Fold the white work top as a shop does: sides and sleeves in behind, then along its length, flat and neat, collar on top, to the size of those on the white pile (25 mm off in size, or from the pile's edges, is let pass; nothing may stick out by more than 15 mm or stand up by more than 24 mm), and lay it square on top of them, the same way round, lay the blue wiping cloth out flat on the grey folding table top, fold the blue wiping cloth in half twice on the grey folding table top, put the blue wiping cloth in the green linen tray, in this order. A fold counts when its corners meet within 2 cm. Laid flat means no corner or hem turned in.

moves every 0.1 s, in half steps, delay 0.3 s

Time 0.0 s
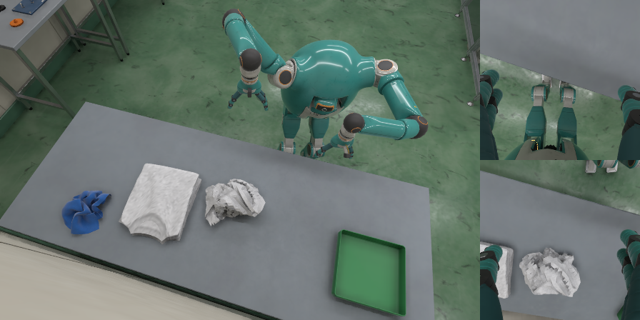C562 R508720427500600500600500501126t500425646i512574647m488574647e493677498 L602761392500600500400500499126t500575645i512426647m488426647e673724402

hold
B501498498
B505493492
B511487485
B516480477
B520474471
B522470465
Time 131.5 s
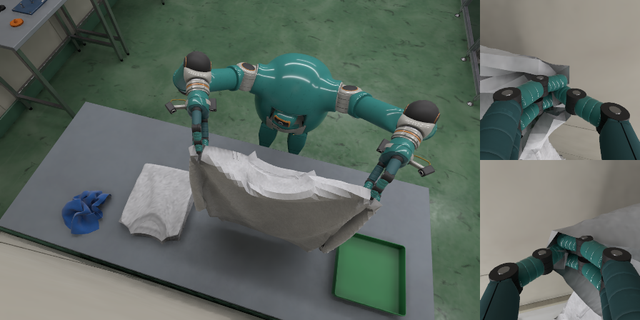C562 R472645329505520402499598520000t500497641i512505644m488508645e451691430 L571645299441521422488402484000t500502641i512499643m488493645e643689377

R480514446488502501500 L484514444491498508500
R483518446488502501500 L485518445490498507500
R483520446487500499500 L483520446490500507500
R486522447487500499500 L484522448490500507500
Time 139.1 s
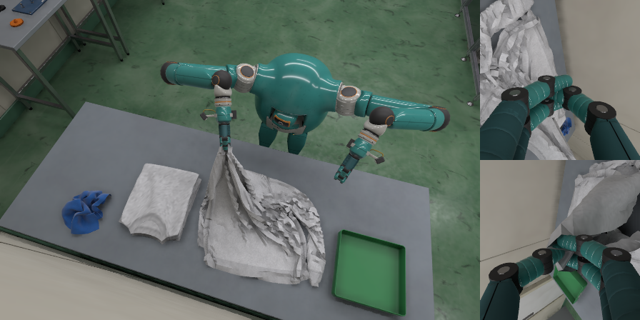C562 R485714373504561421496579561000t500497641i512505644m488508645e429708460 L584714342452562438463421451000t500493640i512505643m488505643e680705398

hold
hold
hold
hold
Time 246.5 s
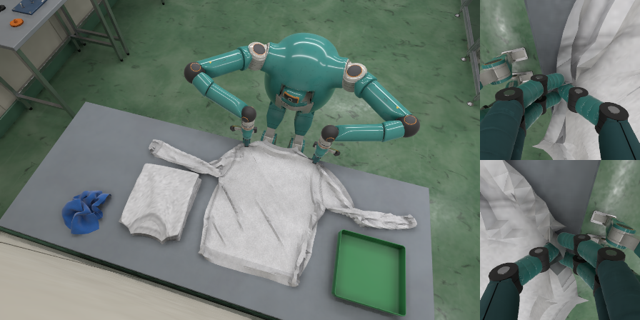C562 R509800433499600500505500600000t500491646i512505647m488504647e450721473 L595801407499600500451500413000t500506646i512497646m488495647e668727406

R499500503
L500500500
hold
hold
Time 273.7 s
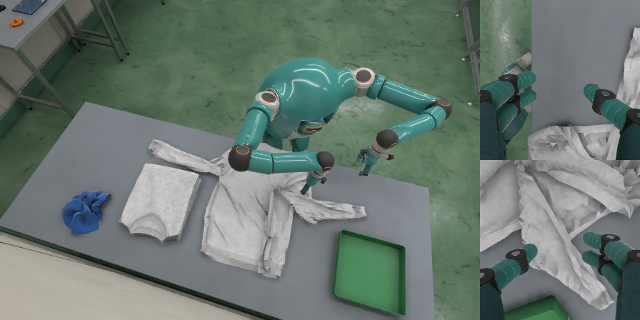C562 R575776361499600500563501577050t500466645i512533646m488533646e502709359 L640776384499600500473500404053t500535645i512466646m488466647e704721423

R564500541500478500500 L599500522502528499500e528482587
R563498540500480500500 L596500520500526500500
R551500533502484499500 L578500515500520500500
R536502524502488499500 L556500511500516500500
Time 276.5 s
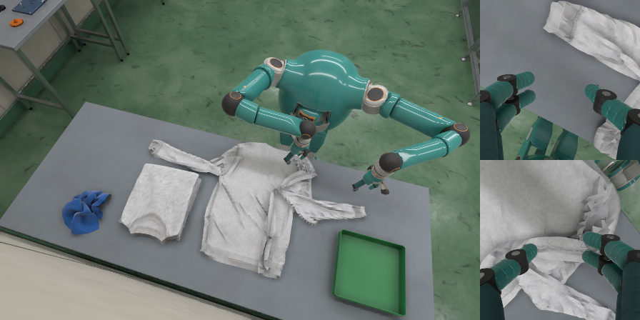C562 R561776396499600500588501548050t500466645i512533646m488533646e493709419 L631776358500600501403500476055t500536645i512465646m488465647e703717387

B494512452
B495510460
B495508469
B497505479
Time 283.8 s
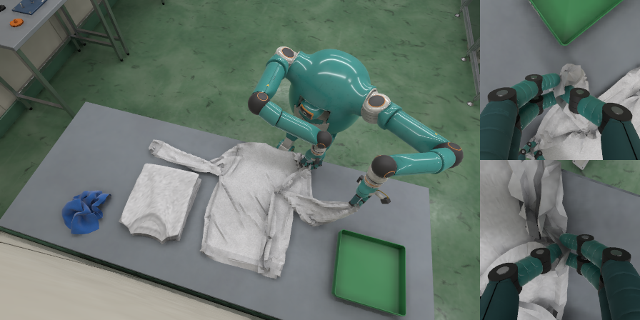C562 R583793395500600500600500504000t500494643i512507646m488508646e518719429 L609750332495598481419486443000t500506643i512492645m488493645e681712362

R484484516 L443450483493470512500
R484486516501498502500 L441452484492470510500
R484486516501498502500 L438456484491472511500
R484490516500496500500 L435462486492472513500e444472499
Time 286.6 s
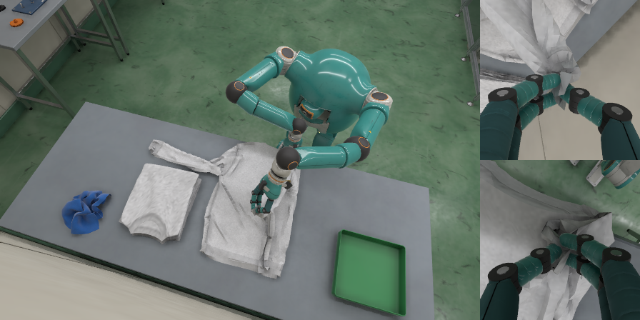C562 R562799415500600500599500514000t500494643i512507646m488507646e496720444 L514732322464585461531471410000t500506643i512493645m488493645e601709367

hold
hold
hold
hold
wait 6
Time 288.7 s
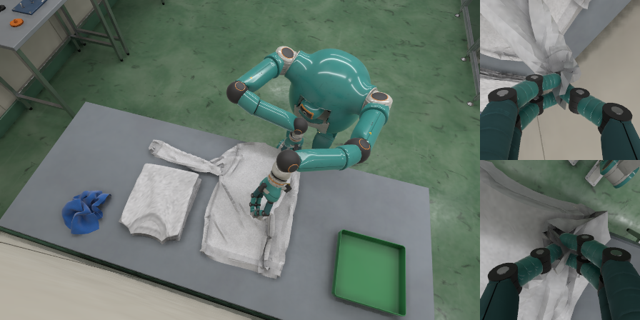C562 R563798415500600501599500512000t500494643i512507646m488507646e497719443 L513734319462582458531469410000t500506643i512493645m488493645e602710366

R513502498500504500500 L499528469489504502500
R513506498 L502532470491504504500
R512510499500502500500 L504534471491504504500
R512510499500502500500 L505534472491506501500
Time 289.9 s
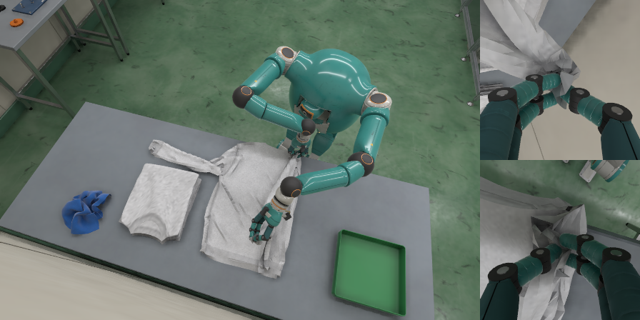C562 R571799414500600500600500506000t500494643i512507646m488507646e503721438 L513751301452569446527453416000t500506643i512493645m488493645e609723360

hold
hold
hold
hold
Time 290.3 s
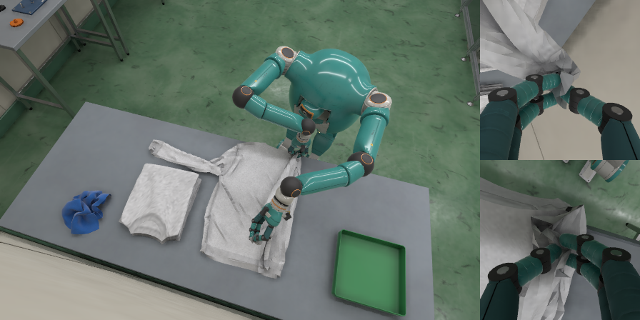C562 R571799414500600500600500506000t500494643i512507646m488507646e503721438 L513751301452569446527453416000t500506643i512493645m488493645e609723360

hold
L498508497
L496520493
R500502500 L494532492
L495538489499500503500
L494542487
L493542486
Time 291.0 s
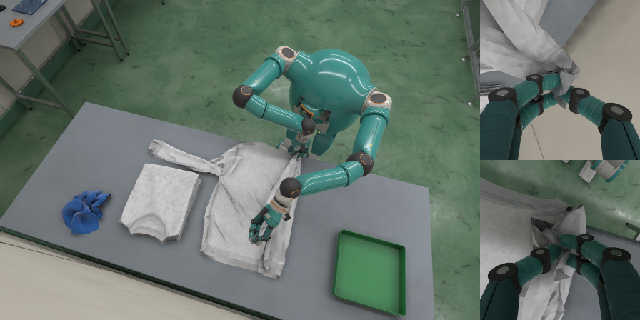C562 R571799414500600500600500506000t500494643i512507646m488507646e503721438 L512753301452569446527454416000t500506643i512493645m488493645e608724360

R500502500 L491542487498500501500
L494542487
R500502500 L500542486
L504542485498500501500
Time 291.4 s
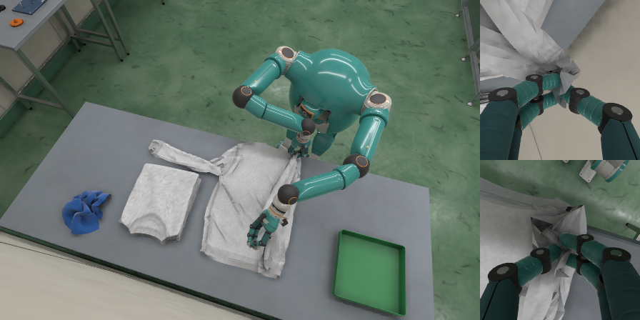C562 R571799414500600500600500506000t500494643i512507646m488507646e503721438 L511762298451569446528454416000t500506643i512493645m488493645e607729361

R500502500 L509538484
L513538487497498499500
R501502502 L516538484
L519538485497500499500
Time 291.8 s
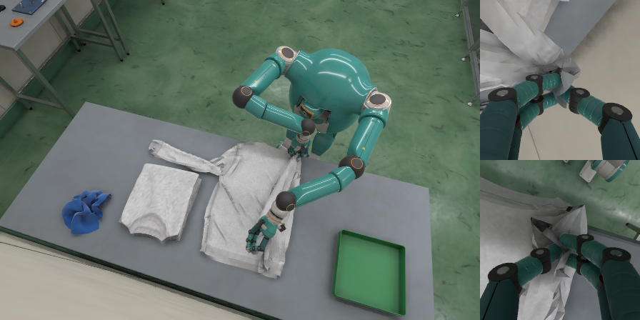C562 R571799414500600500600500506000t500494643i512507646m488507646e503721438 L510771295451568446528453416000t500506643i512493645m488493645e605733362

R501502502 L522538483497500499500
L522534485
L524532486499498498500
L529528485e521506488
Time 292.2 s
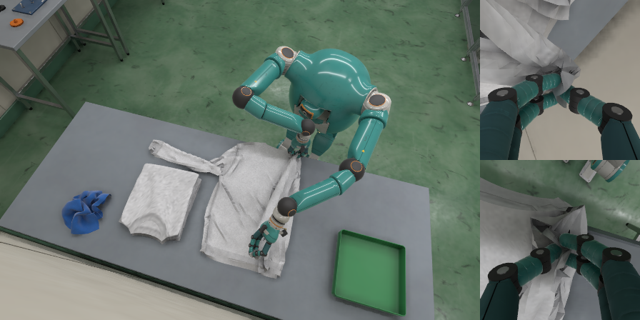C562 R571800414500600500600500506000t500494643i512507646m488507646e503721438 L514779292452567444528452417000t500506643i512493645m488493645e607738361

R500502500e502494499 L532528486501500497500
L534526487501500497500
L535524488501498497500
L535522488502498496500
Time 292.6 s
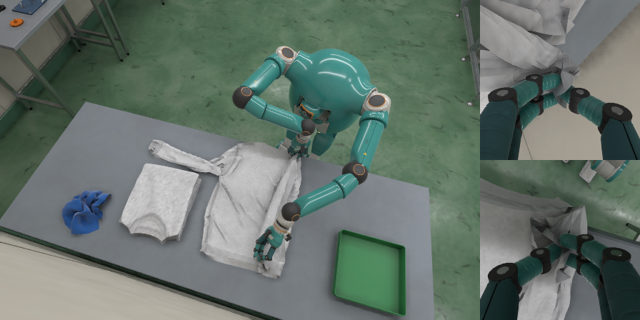C562 R571800414500600500600500506000t500494643i512507646m488507646e503722438 L519786289452567443529451418000t500506643i512493645m488493645e612741359

L529518490
R500502500 L519512492501500497500
L509506496
hold
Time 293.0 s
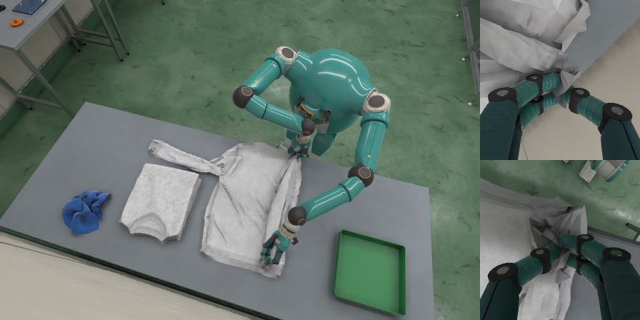C562 R571800414500600500600500506000t500494643i512507646m488507646e503721438 L527791286455569443528451418000t500506643i512493645m488493645e617742357

hold
L500500500
hold
R501500502 L500498500
R501494502 L502488503
R504488499 L506474508502500499500
R506480498 L509454513504498499500
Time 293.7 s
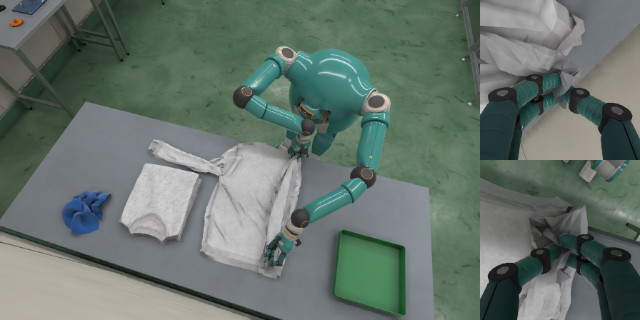C562 R571800414500600500600500506000t500494643i512507646m488507646e503721438 L529793285456569443527450418000t500506643i512493645m488493645e619743356

R508474497500498500500 L511442517504498499500
R509470499 L511436519504498499500
R509472499500498500500 L512436521506498498500
R511474498 L512434518506496498500
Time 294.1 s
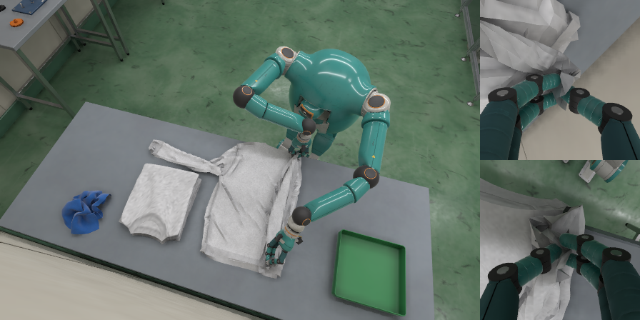C562 R572798414500600500600500506000t500494643i512507646m488507646e504720438 L531788287456570444528452417000t500506643i512493645m488493645e622740355

R513476498500496500500 L515436519504496499500
R517482496 L515438522507494500500
R521490495500496500500 L518440524508492502500
R523496494 L520440525509490503500
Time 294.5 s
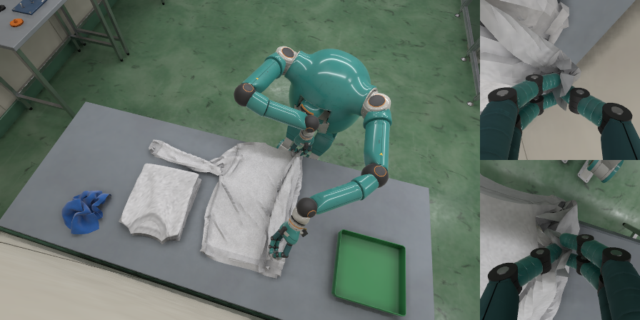C562 R574792413500600500600500508000t500494643i512507646m488507646e505716437 L533774291458573446529454416000t500506643i512493645m488493645e626733353

R526502492500496500500 L522442526512488504500
R529506493500496500500 L521442527513488505500
R530508492500496500500 L522444526513486505500
R530508492498496501500 L524442525513486505500e516464502
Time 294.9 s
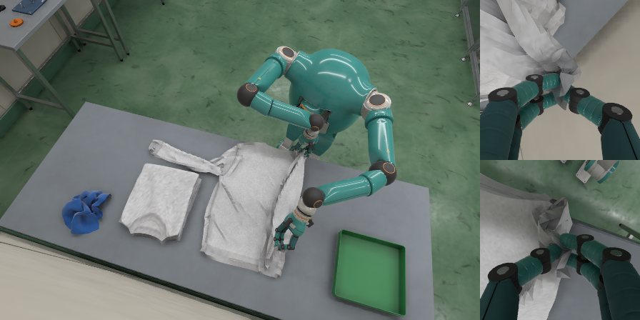C562 R578789413500600500599500510000t500494643i512507646m488507646e508715435 L537761296460575448534459415000t500506643i512493645m488493645e630726352

R530508492498496501500 L525442526513486505500
R529510493500496500500 L525446526512486504500
R526510492500496500500 L523446528513484505500
R524514493500494500500 L522450529516480509500
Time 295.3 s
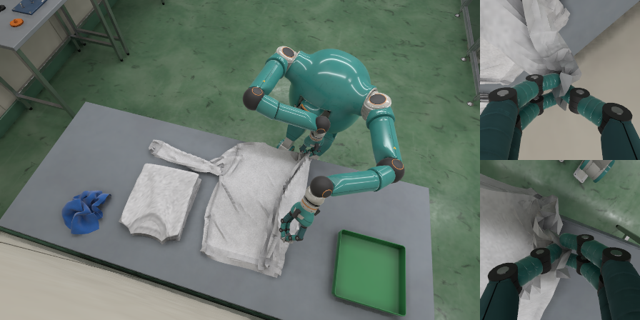C562 R585791411500600500599500513000t500494643i512507646m488507646e514716431 L542748302461578451544469416000t500506643i512493645m488493645e634720352

R523516494499492498500 L519452528517474510500
R520518494499492498500 L517454529518470509500
R517516493500494500500 L516456530518472509500
R516514494500496500500 L512466525514476507500
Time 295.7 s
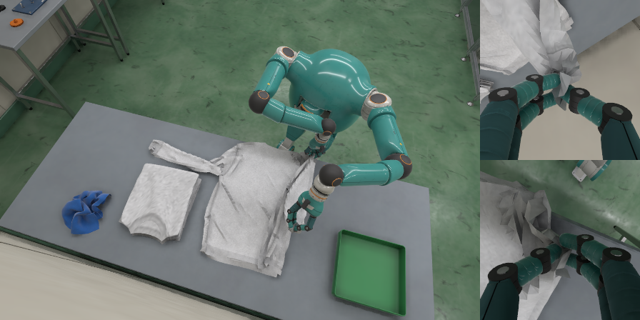C562 R590793409499600500599501517000t500494643i512507646m488507646e520718428 L547737308463581454556480420000t500506643i512493645m488493645e637714353

R512510497500496500500 L511474517511482505500
L506486508
L502496503501498502500
hold
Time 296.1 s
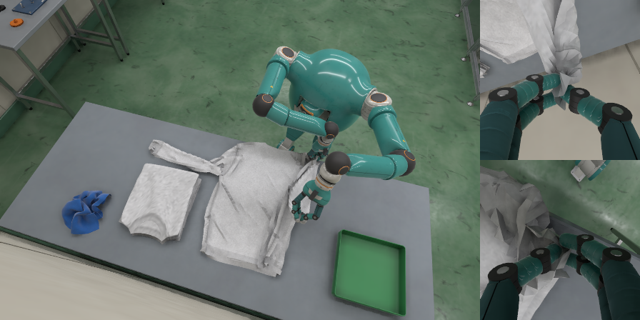C562 R594797408500600500598500521000t500494643i512507646m488507646e524721426 L551728314466584457572494431000t500506643i512493645m488493645e637709354

hold
hold
hold
hold
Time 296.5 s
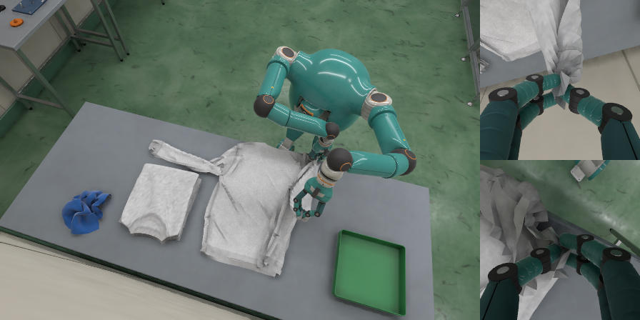C562 R595797408500600500597500522000t500494643i512507646m488507646e525721426 L551726315467584458575497434000t500506643i512493645m488493645e637709354

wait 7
R497498502499500498500 L487496506502498503500
R492494503499500496500 L476494514504494509500
R486488505500500493500 L461490524506490513500
R481484508500500493500 L451488528507488517500
R480482509498500494500 L446486531508488519500
R480482506497498492500 L448488530508488519500
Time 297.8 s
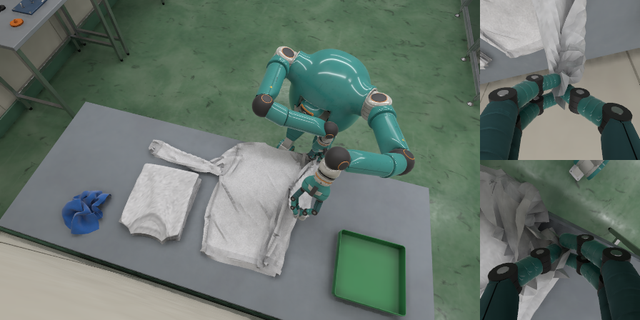C562 R594797408502600499597498522000t500494643i512507646m488507646e523721427 L548725317464584459577501436000t500506643i512493645m488493645e635708355

R480484506499498491500 L445490530507488517500
R480488506500500493500 L443492526505490518500
R478492507500500493500 L442496525503492519500
R476496507499500491500 L442500522503494519500
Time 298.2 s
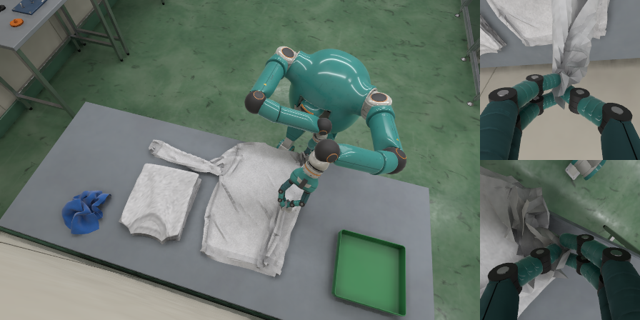C562 R590793409508600498597493523000t500494643i512507646m488507646e516720430 L536723324457581460581515444000t500506643i512493645m488493645e629708356

R476498507499500491500 L441504520502494518500
R475498510499500491500e464500525 L440504519502494518500
R475500510499500491500 L440506519501494519500e470508508
R476502507497500492500 L440508519501496519500
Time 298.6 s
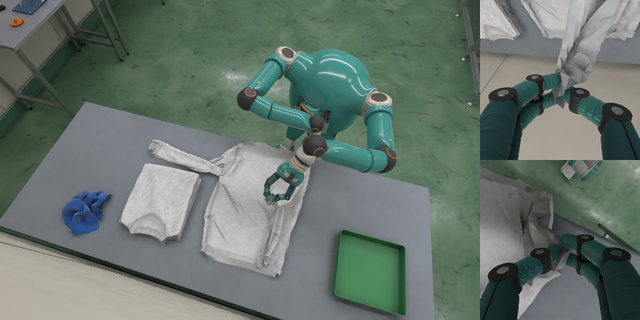C562 R585791411514599498596487523000t500494643i512507646m488507646e508720435 L523722329449576459581528449000t500506643i512493645m488493645e622710357

R477502506497500492500 L442508518501496519500
R478506507499502491500 L442518515501496516500
R477508506500502493500 L441520516498500516500
R477508506500502493500 L441524516498500516500
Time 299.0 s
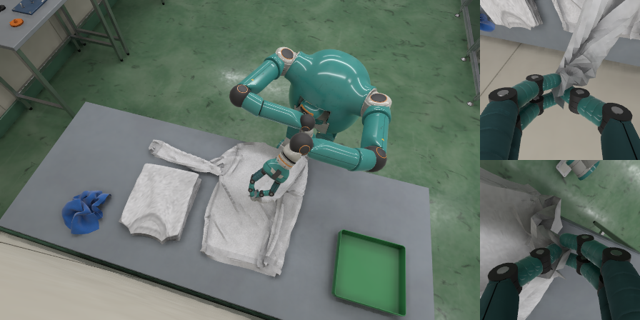C562 R580791413520598496595482523000t500494643i512507646m488507646e500721440 L510723333441569458579539453000t500506643i512493645m488493645e615712359

R479508505498502494500 L444526514498500516500
R481510503498502494500 L444526514498502516500
R482510505500502493500 L446528512498502516500
R483510507500504493500 L446532512497500514500
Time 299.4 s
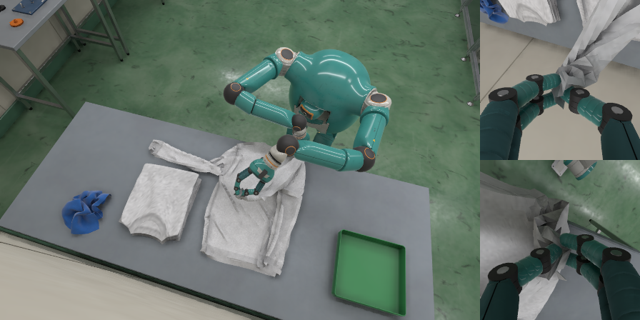C562 R575793414525597495595476522000t500494643i512507646m488507646e493724446 L497728336434562457575548453000t500506643i512493645m488493645e607716362

R483510504 L448536513496500512500
R486510505501502497500 L452540515498502511500
R488510503501502497500 L454542514497504509500
R489510502501502497500 L453542512497504509500
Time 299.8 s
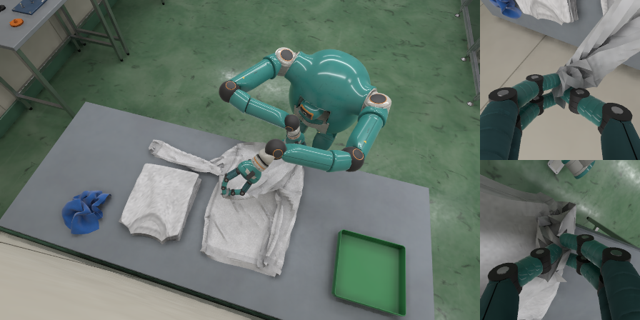C562 R572795415530595494594472520000t500494643i512507646m488507646e488727451 L485734339428554457569554452000t500506643i512493645m488493645e601722365

R489510502501502497500 L456544513497504509500e469538526
R489510502501504497500 L458542514497504507500
R494508502 L465534512497502507500
R495508503 L474532508e481526518
